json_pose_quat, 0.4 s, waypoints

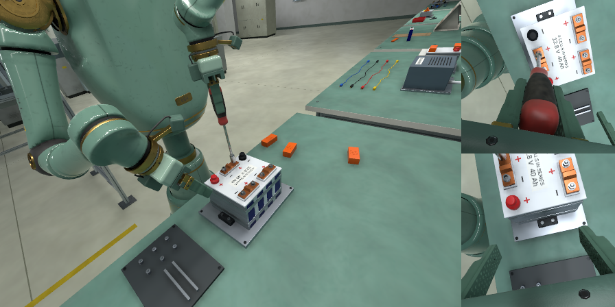R 346 -170 199, 1 50 -86, 100 -1 0, 94. L 292 1 307, 8 0 -100, 85 -52 7, 30. Base. Camera 680 -335 504, -61 55 -57, 73 66 -15
{"right": {"position": [0.346, -0.170, 0.199], "rotation": [0.183, -0.687, -0.678, -0.186], "gripper": 0.094}, "left": {"position": [0.292, 0.001, 0.307], "rotation": [0.020, 0.871, 0.489, 0.036], "gripper": 0.030}, "base": [0.000, 0.000, 0.000]}

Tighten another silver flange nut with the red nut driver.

{"right": {"position": [0.345, -0.170, 0.199], "rotation": [0.185, -0.683, -0.680, -0.190]}, "left": {"position": [0.292, 0.001, 0.306], "rotation": [0.003, 0.995, 0.086, 0.041], "gripper": 0.020}}
